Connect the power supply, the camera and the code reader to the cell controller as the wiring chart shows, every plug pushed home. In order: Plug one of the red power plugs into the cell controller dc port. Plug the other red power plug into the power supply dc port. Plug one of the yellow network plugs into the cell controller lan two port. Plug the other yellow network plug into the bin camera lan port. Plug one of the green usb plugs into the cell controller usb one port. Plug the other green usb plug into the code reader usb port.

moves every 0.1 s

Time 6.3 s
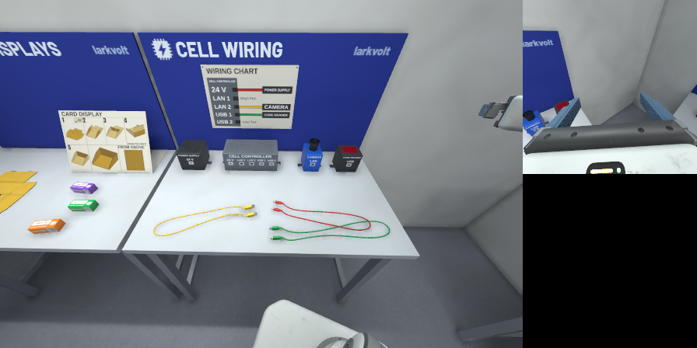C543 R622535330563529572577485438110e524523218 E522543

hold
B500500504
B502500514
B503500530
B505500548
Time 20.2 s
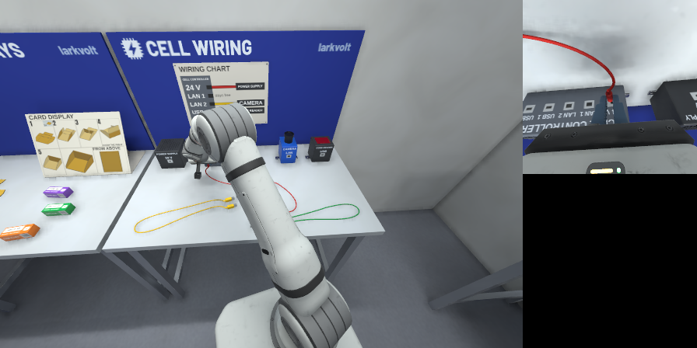C543 R436647430495579561400500493011e485546332 E484543

R497506507
R499502502
hold
hold
hold
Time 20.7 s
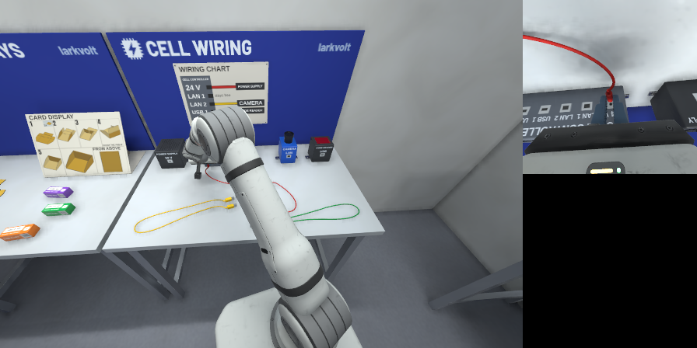C543 R436648431495579561400499493011e484548333 E484543

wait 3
R500500504501500500500
R500500507
R500500510
R500499509
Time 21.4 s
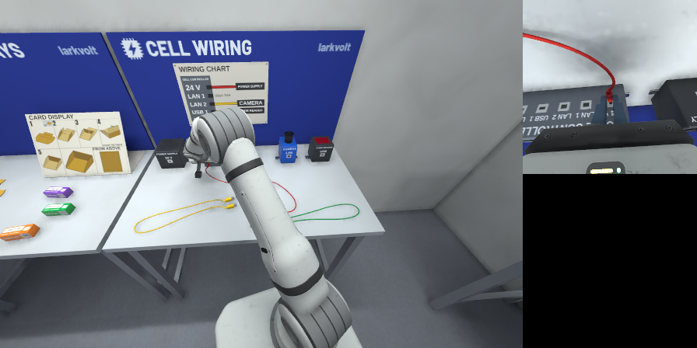C543 R436648434495578562400499493011e484549335 E484543

R500499508
R500500506
R500500505
R500500504
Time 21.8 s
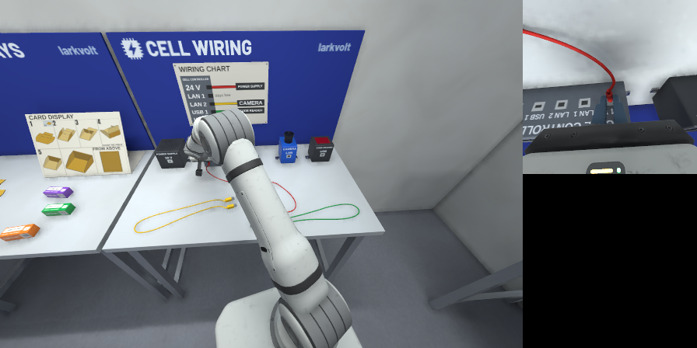C543 R435648437495578562400499493011e483551336 E484543

R500499505501500500500
R499499506
R499499507
R499499508502500500500
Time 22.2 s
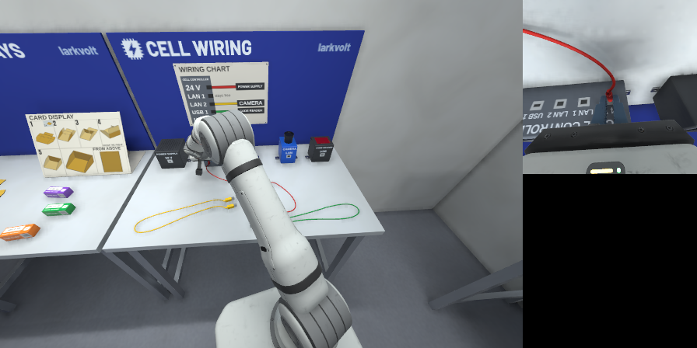C543 R435648438495579562400500493011e483552337 E484543

R499500509
R499500510
R499499512502499501500
R499499513
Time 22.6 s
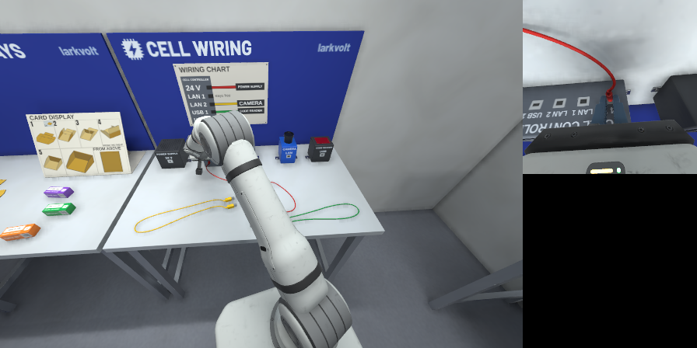C543 R435648439495579562400500493011e483553338 E484543

hold
hold
R500498506
R500498503501500500500
